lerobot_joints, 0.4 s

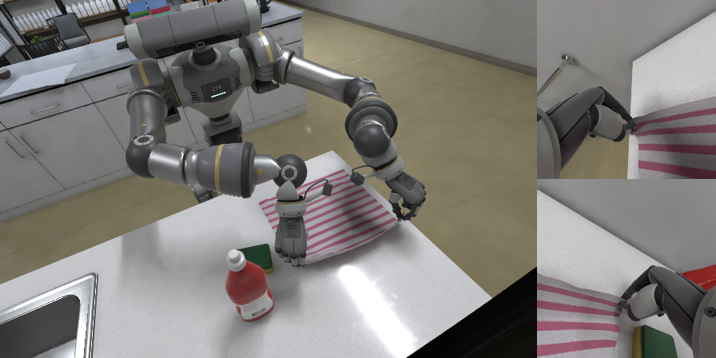R joints 109 10 -99 72 53 -84 96, 743 -5 962, 4 -1 -100, 87 -48 4, 0, tips 13 33 103, 14 45 104, 5 38 53, -8 36 47, -18 35 43. L joints 87 41 -63 85 37 -83 65, 752 262 962, 4 1 -100, -89 -46 -4, 0, tips 14 -33 103, 14 -45 104, 5 -38 53, -8 -36 47, -18 -35 43. Torso joints 200. Camera 1022 -116 1502, -70 19 -68, 39 91 -15
{"right_j1.pos": 109.1, "right_j2.pos": 9.9, "right_j3.pos": -98.6, "right_j4.pos": 72.4, "right_j5.pos": 53.5, "right_j6.pos": -84.2, "right_j7.pos": 96.3, "right_grip.pos": 0, "right_thumb_x.pos": 13.4, "right_thumb_y.pos": 33.1, "right_thumb_z.pos": 103.3, "right_index_x.pos": 14.2, "right_index_y.pos": 44.7, "right_index_z.pos": 104.2, "right_middle_x.pos": 5.3, "right_middle_y.pos": 37.8, "right_middle_z.pos": 52.9, "right_ring_x.pos": -8.4, "right_ring_y.pos": 35.8, "right_ring_z.pos": 46.9, "right_little_x.pos": -18.2, "right_little_y.pos": 34.8, "right_little_z.pos": 42.6, "left_j1.pos": 86.8, "left_j2.pos": 41.3, "left_j3.pos": -63.1, "left_j4.pos": 85.2, "left_j5.pos": 37.1, "left_j6.pos": -82.9, "left_j7.pos": 65.0, "left_grip.pos": 0, "left_thumb_x.pos": 13.7, "left_thumb_y.pos": -33.3, "left_thumb_z.pos": 103.4, "left_index_x.pos": 14.4, "left_index_y.pos": -45.0, "left_index_z.pos": 104.3, "left_middle_x.pos": 5.3, "left_middle_y.pos": -38.2, "left_middle_z.pos": 52.9, "left_ring_x.pos": -8.1, "left_ring_y.pos": -35.8, "left_ring_z.pos": 47.2, "left_little_x.pos": -17.9, "left_little_y.pos": -34.8, "left_little_z.pos": 42.6, "t1.pos": 199.6}

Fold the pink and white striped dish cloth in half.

{"right_j1.pos": 112.4, "right_j2.pos": 18.3, "right_j3.pos": -100.1, "right_j4.pos": 89.5, "right_j5.pos": 48.6, "right_j6.pos": -78.3, "right_j7.pos": 93.1, "right_grip.pos": 0, "right_thumb_x.pos": 14.1, "right_thumb_y.pos": 40.0, "right_thumb_z.pos": 100.9, "right_index_x.pos": 15.4, "right_index_y.pos": 36.8, "right_index_z.pos": 101.0, "right_middle_x.pos": 5.3, "right_middle_y.pos": 37.8, "right_middle_z.pos": 52.7, "right_ring_x.pos": -8.9, "right_ring_y.pos": 35.3, "right_ring_z.pos": 47.4, "right_little_x.pos": -17.7, "right_little_y.pos": 34.5, "right_little_z.pos": 42.9, "left_j1.pos": 84.2, "left_j2.pos": 50.4, "left_j3.pos": -61.1, "left_j4.pos": 97.5, "left_j5.pos": 40.4, "left_j6.pos": -73.5, "left_j7.pos": 55.8, "left_grip.pos": 1, "left_thumb_x.pos": 13.9, "left_thumb_y.pos": -41.9, "left_thumb_z.pos": 99.8, "left_index_x.pos": 15.6, "left_index_y.pos": -36.4, "left_index_z.pos": 100.9, "left_middle_x.pos": 5.3, "left_middle_y.pos": -37.4, "left_middle_z.pos": 53.4, "left_ring_x.pos": -8.2, "left_ring_y.pos": -36.0, "left_ring_z.pos": 47.2, "left_little_x.pos": -17.4, "left_little_y.pos": -34.0, "left_little_z.pos": 43.2, "t1.pos": 200.1}
